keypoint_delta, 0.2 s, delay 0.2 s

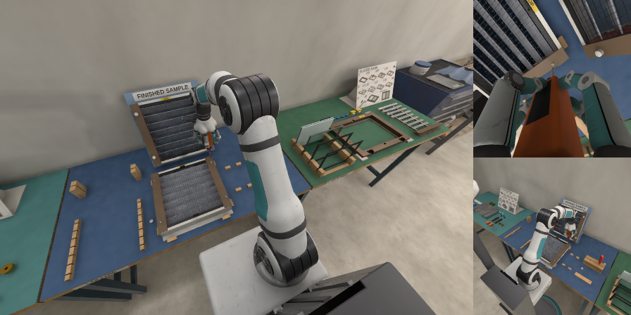R -144 622 628, -1 100 -2, 92 2 40, 42, tips 0 -26 146, 26 -9 146, 17 25 145, -17 25 145, -25 -8 146. Base. Camera 845, 0 77 64, 100 0 0

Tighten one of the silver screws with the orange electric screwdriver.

R498517501513499505486499494t500525485i465508478m493473487r507470485l536509475 B500500500
